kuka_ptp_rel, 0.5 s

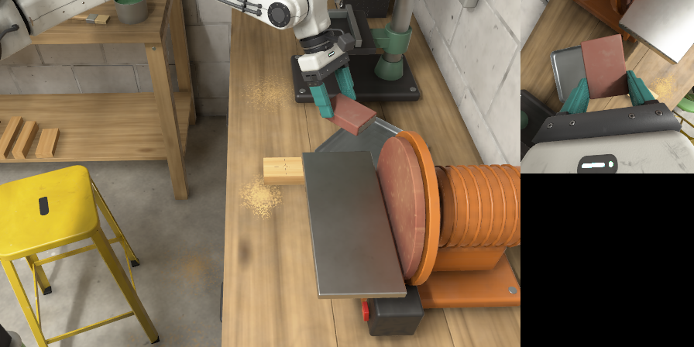R joints 40 94 96 84 78 56 14, 418 -673 190, -36 -35 -86, -71 70 1, 67. Torso joints 478. Camera -388 -489 841, 68 -2 -73, -2 -100 0

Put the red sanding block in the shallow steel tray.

PTP_REL {A1 11.00, A2 -8.50, A3 2.96, A4 -23.89, A5 3.32, A6 -4.54, A7 1.96}
GRIP(57.1)
